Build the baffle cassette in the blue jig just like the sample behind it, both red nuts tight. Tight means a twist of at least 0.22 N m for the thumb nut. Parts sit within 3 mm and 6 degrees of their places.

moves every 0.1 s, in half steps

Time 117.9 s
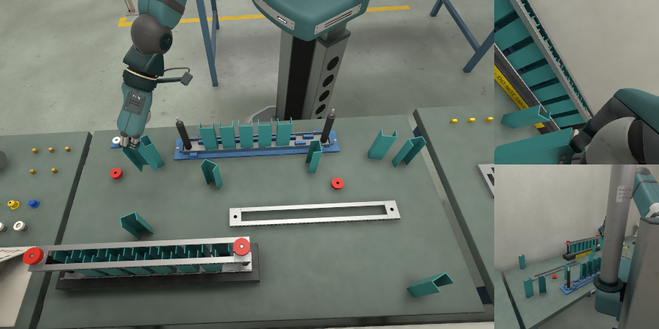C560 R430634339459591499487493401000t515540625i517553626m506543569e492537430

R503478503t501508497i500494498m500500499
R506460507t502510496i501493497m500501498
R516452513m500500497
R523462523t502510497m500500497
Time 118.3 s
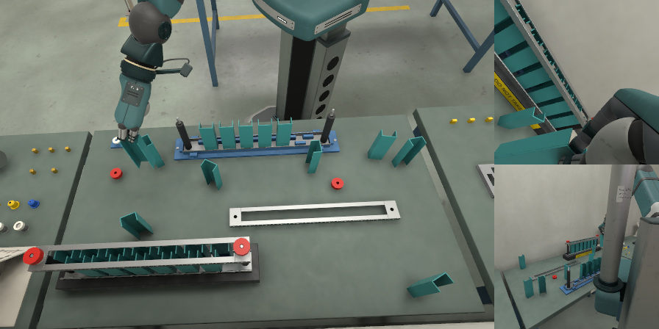C560 R431628340459591498488493401000t516539625i517551625m506544567e494534433

R535476534501498498500m500500497
R549490544t501511497m500501498
R565496558501498498500
R573500568501496498500
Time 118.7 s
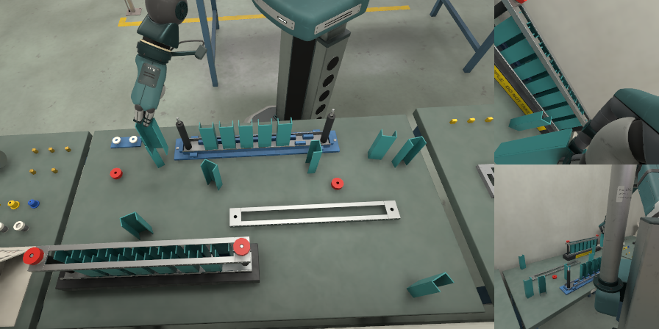C560 R439625348460591498489493401000t516538625i517551625m506544564e500526440

R579500575501496498500
R579500575501496498500
R581500575501496498500
R580500573501494498500
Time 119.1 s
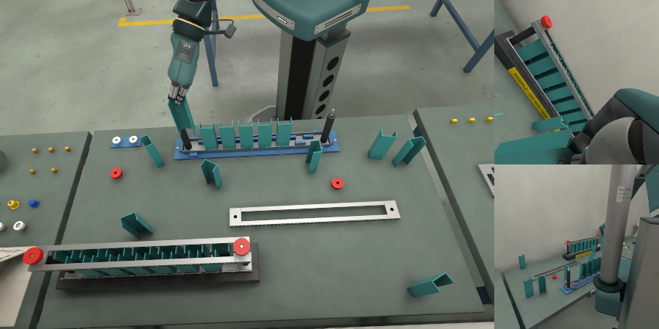C560 R455625363460592496492492401000t516538625i517551625m506545564e509518452

R569500562
R557502550501496498500
R543512538501496498500
R528522525
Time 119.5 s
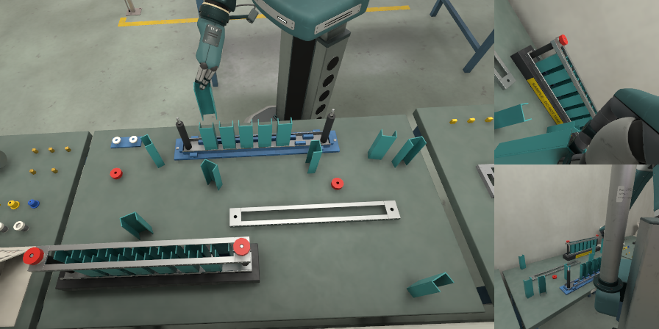C560 R469626376461592494495492400000t516538625i517551625m506545564e515514461

R518544514
R508564506
R504580502
R500588500
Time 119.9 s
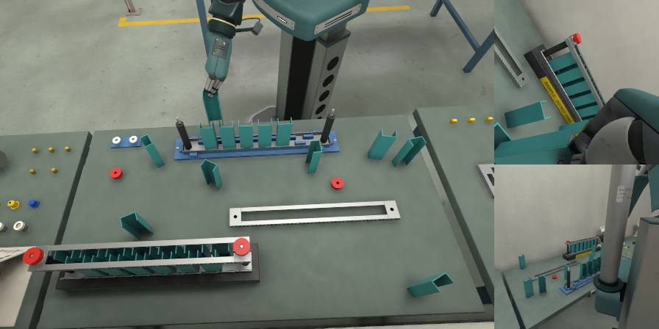C560 R471638378461592494496492400000t516538625i517551625m506545564e512517453

R502588501
R502584501500500500500t502512496i500496498m500500499
R502568501
R500552500
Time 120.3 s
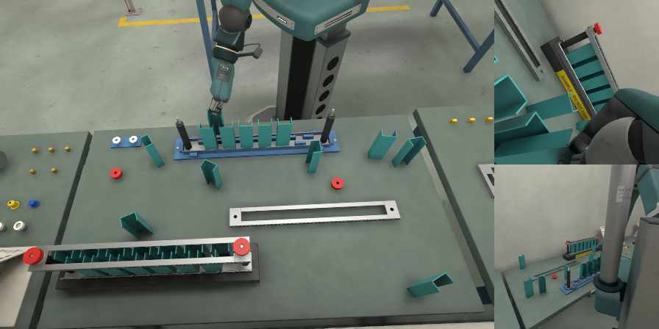C560 R471655378462592495496493400000t516539625i517551625m506545563e504525439

R500526500
R500508500
hold
hold
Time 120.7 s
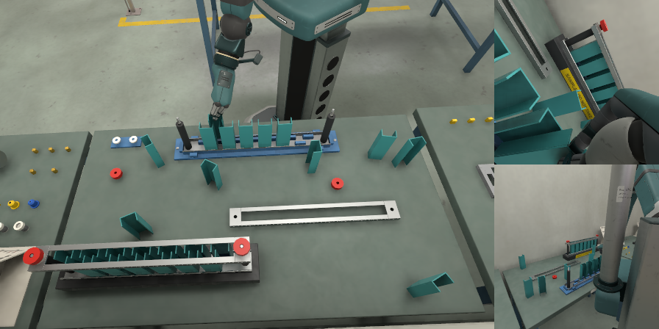C560 R471658378462592495496492400000t516539625i517551625m506545563e503527436

R499500508501504498500
R496500514500506496500
R497500512500506496500
hold
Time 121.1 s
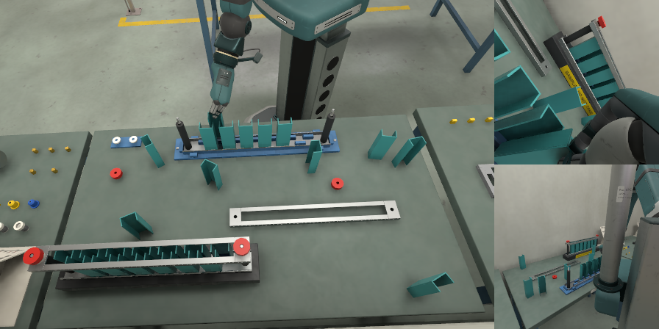C560 R471658380463593496493492401000t516539625i517551625m506545563e503527437

hold
hold
R497502501
R498504499
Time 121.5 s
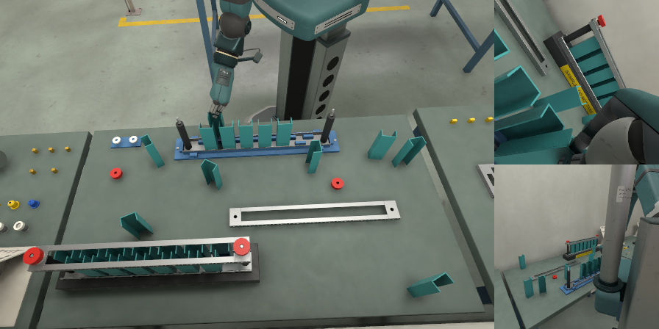C560 R471658380464593496492493401000t516539625i517551625m506545563e502527437

R498510499
R500516500
R504520502
R506518502
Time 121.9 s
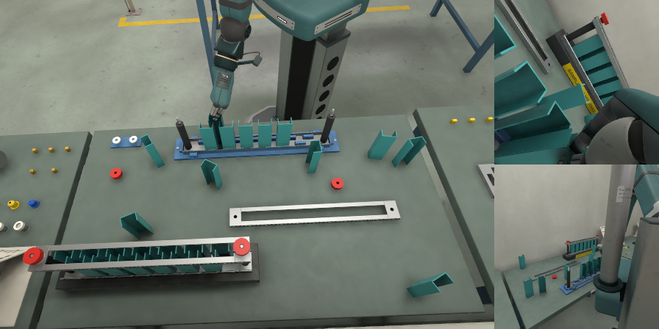C560 R471661380464593496492493401000t516539625i517551625m506545563e501529434

R506514502
R503512503
hold
hold
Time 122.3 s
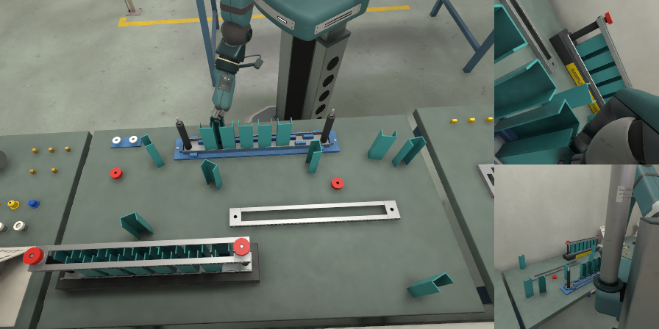C560 R472664380464593496493492401000t515539625i517551625m506545563e500531433

hold
R501502503t502509497i501497499
R502502505t501503499i500499500
Rt500499500i500501500
Rt500497500i499503501
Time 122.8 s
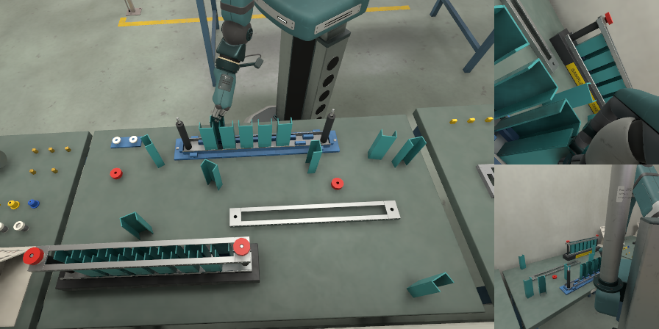C560 R472664381464593496492492401000t515538625i517552626m506545563e500531433

R499502502t500495500i499505501
Rt500491499i498515501m500499505
Rt500494499m500500506
Rt500499500i499505499m500499504
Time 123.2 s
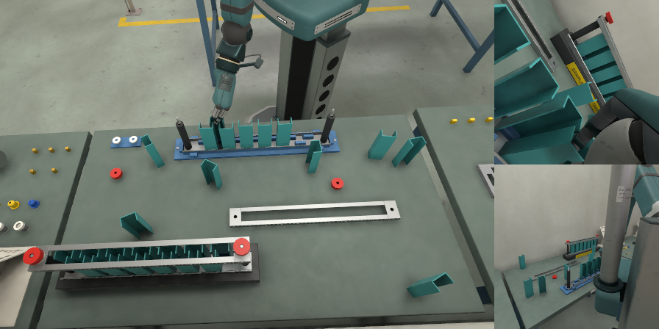C560 R472664381464593496492493401007t515531624i515562627m506544567e500531433

Rt500502500i500499499m500498504
R500486500t500501500i500499499m500499505
R500462500m500500505
R509446499500498500500t500499500
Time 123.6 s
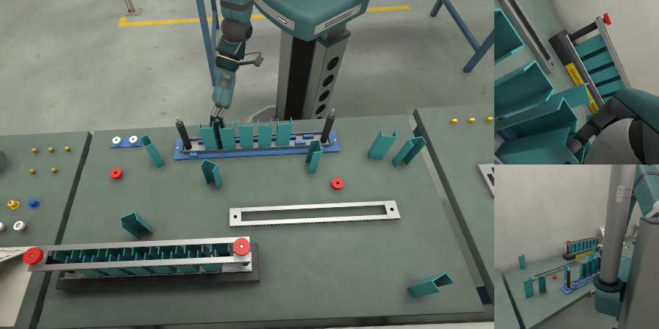C560 R472661381464593496492493401006t515532624i515562626m506543573e502528435

R526446496501496498500
R551460491500494494500
R582478487500490489500
R603490483502488486500
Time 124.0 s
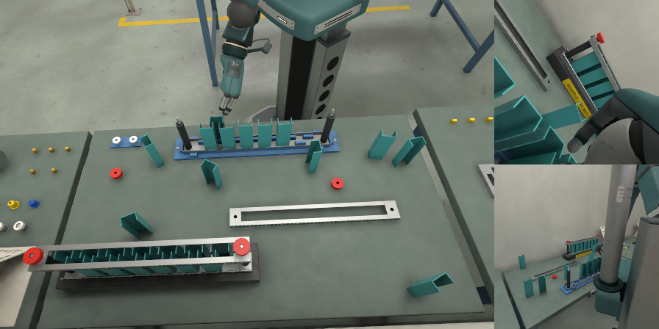C560 R482653379468594494497493400007t515531624i515563626m506543574e509522442

R611496479502486486500
R613498480504484486500
R615500479504484486500
R617500480504484486500
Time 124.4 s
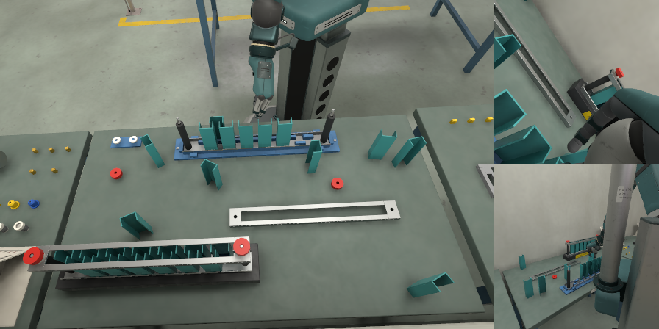C560 R504652376477597494507495400007t515531624i515563626m506543574e518521442

R617500480502486486500
R618500478504486486500
R620500479504486486500
R620500479504486486500
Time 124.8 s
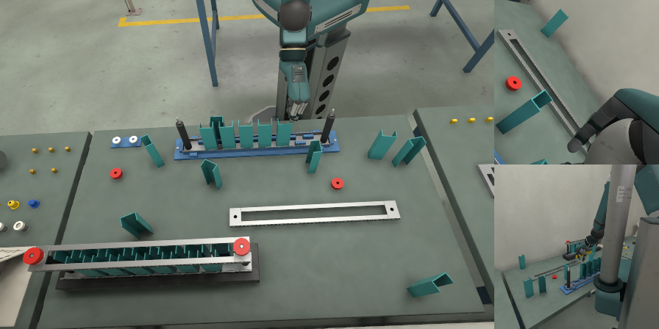C560 R527652372487599494517496401007t515531624i515563626m506543574e526521441

R619500481503486488500
R619500481503486488500
R619500481505488489500
R620500479505490487500
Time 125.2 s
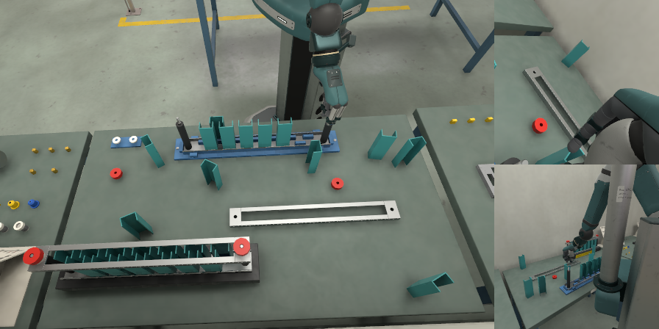C560 R550652368495600496526498403007t515531624i515563626m506543574e534523438

R619500481505490489500
R621500482505490489500
R619500481505492489500
R616504482505494489500
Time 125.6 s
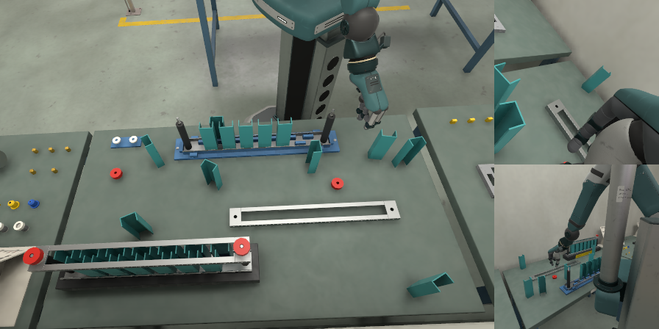C560 R570652364501600499531499405007t515531624i515563626m506543574e543526435

R609512483505494489500
R588522487503496493500
R558532492502498494500
R529532497
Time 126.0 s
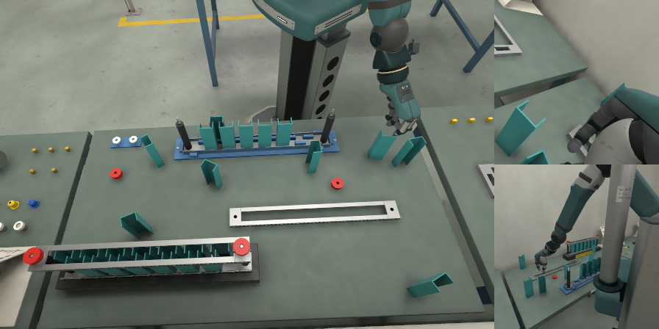C560 R591656361507600503535501406007t515531624i515563626m506543574e551532431

hold
R504504502
hold
hold
